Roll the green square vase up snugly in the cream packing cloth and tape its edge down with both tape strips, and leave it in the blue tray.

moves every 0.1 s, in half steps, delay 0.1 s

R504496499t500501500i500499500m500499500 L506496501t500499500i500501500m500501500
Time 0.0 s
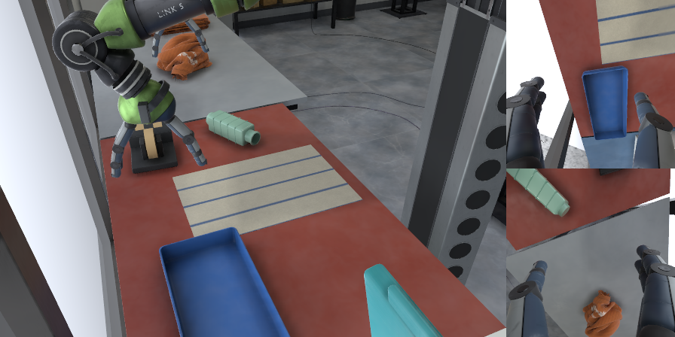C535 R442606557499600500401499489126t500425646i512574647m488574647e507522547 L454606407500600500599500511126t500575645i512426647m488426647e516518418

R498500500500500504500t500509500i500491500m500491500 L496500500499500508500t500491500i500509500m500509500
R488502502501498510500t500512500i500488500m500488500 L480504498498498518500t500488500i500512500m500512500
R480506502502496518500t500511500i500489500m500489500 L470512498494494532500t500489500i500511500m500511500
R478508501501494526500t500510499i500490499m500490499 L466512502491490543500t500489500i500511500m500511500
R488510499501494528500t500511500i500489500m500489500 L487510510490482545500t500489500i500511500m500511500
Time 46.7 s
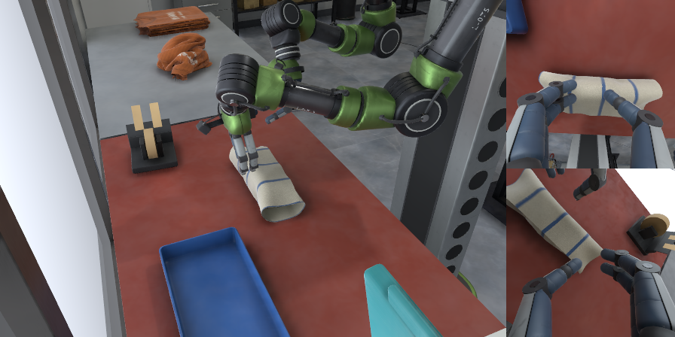C535 R500626490447578466416458534023t500480644i512522646m488520646e587601553 L489634449507600502467500594036t500527646i512473647m488474647e575598437

R452484544535444557500t500506498i500495499m500495499 L498500498t500488496i500510497m500509497
R453486540547440544500t500517493i500487495m500487495 Lt500497500i500503500m500503500
R455486535554438535500t500503499i500497499m500497499 Lt500495498i500505499m500504499
R454488531559438529500t500495502i500502501m500503501 Lt500487495i500511497m500510497
R454488527559440527500i500506503m500507503 Lt500499500i500501500m500501500
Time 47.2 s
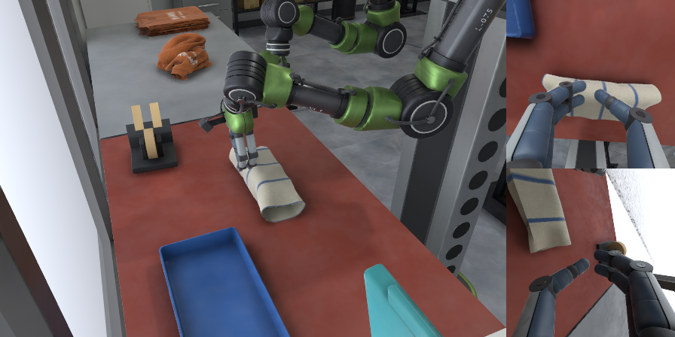C535 R489622499437565458435426484003t500491641i512512644m488511644e588601551 L489634448503600501465500594013t500514645i512485646m488484646e577598437

R455490525561440528500 Lt500493498i500506498m500506498
R451490522562438524500 Lt500509504i500494502m500496502
R447490522564436518500 Lm500497502
R437490520565434510500 Lt500507503i500495502
R431492520564432502500
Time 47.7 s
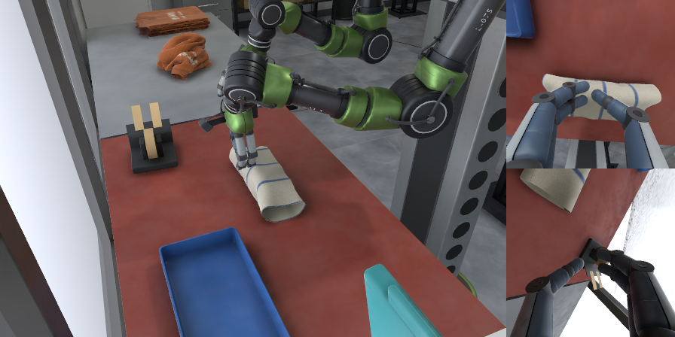C535 R478620505444572460471437428019t500481645i512518646m488518647e577603546 L489634448503600501466500594007t500512644i512488646m488488646e577598437

R421492518560432491500
R417492518555434481500
R411494517544438467500
R411494519534444456500
R410496523522448450500
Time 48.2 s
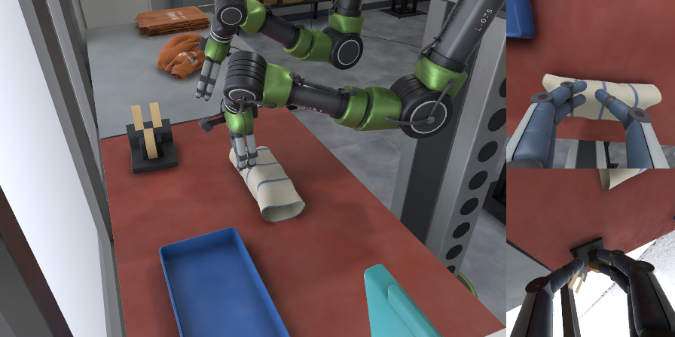C535 R461620509469591472513475404019t500481645i512518647m488518647e553602537 L489634448503600501466500594012t500515646i512486647m488486647e577598437

R412498525512448449500
R415500532504442454500
R419502534496438463500
R422508541489430478500
R428512543485426492500
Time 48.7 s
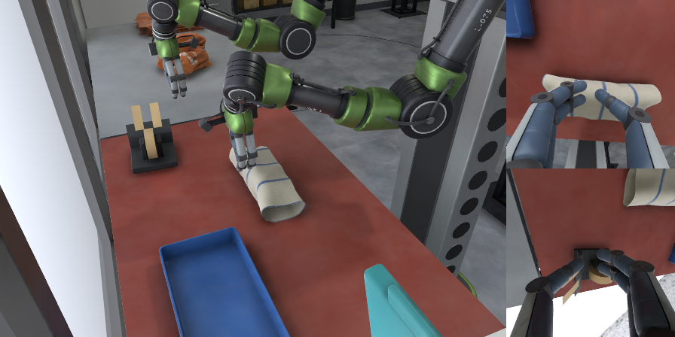C535 R442620515515596478544473414019t500481645i512518647m488518647e522590531 L489634448503600501466500594012t500515646i512486647m488486647e577598437

R434516546480428500500
R440518543479432503500
R451516536483446504500
R467512526487460504500
R482506514492478503500
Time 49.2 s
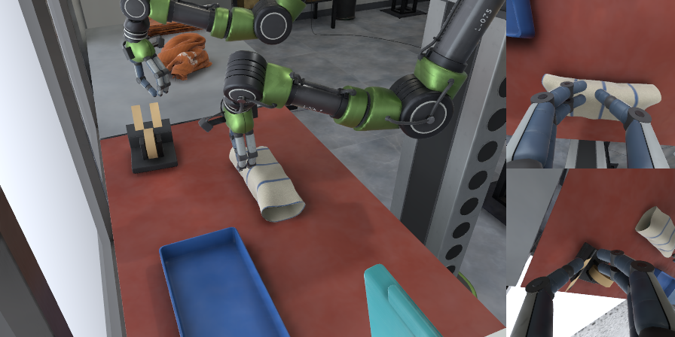C535 R428624524531592478579462452019t500481645i512518647m488518647e509582537 L489634448503600501466500594012t500515646i512486647m488486647e577599437

hold
hold
R502498498500500502500
hold
R502500496
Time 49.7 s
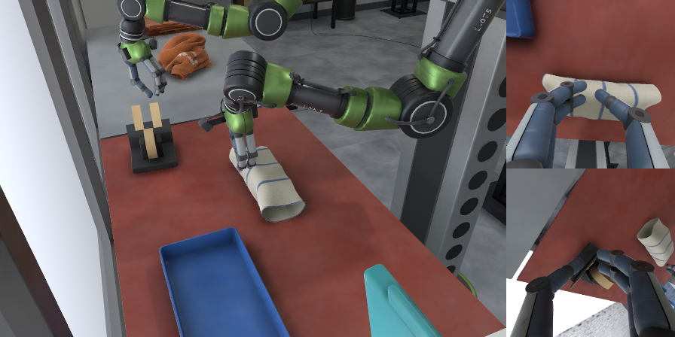C535 R425625526532592478584461461019t500481645i512518647m488518647e507581538 L489634448503600501466500594012t500515646i512486647m488486647e577599437

R503506490
R504516482
R507524479
R507526477
R507526479500500502500
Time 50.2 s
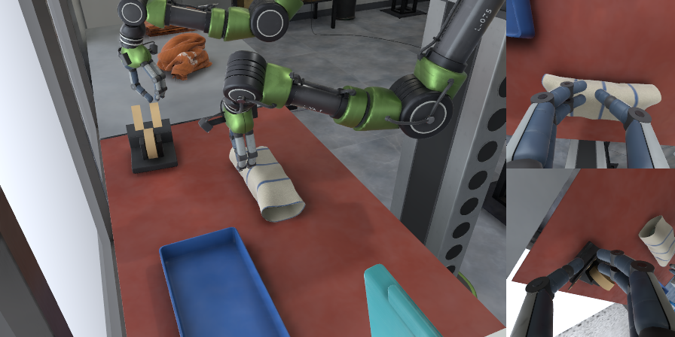C535 R426628523532592478584461461019t500481645i512518647m488518647e508581537 L489634448503600501466500594012t500515646i512486647m488486647e577598437

R508522481
R506514487
R505506493
hold
Rt500503500i500496500m500496500
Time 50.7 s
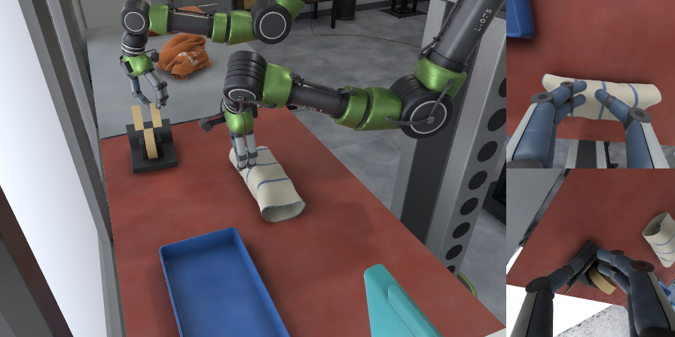C535 R426632520532592477584462461019t500481645i512518647m488518647e509582536 L489634448503600501466500594012t500515646i512486647m488486647e577598437

Rt500504500i500495500m500495500
hold
Rt500504500i500495500m500495500
Rt500504500i500495500m500495500
Rt500504500i500495500m500495500
Rt500504500i500495500m500495500
